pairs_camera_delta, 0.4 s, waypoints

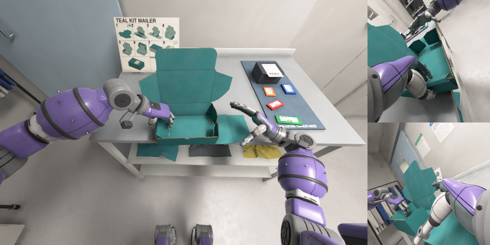R 203 9 513, -97 18 16, -14 -96 23, 96, tips 17 -28 116, 24 130 110, 4 137 116, -15 131 110. L -90 15 549, -7 53 84, -95 23 -23, 34, tips 14 -22 125, 24 -69 126, 6 -71 126, -10 -41 64. Base. Head 0 54. Camera 1326, 0 -58 -81

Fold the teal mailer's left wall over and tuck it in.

R: position x=-40 y=-7 z=-10 rotation rx=-0.5 ry=+1.3 rz=+2.7 thumb thumb_x=+0 thumb_y=+0 thumb_z=+0 index index_x=+0 index_y=+0 index_z=+0 middle middle_x=+0 middle_y=-1 middle_z=+0 ring ring_x=+0 ring_y=+0 ring_z=+0 | L: position x=+0 y=+0 z=+1 rotation rx=-0.1 ry=+0.0 rz=-0.1 grip=-15 thumb thumb_x=+1 thumb_y=-4 thumb_z=+0 index index_x=+0 index_y=+0 index_z=+0 middle middle_x=+1 middle_y=+3 middle_z=-1 ring ring_x=+0 ring_y=+0 ring_z=+0 | base forward=+0 left=+0 turn_left=+0.0 | head pan=+0.1 tilt=+0.0
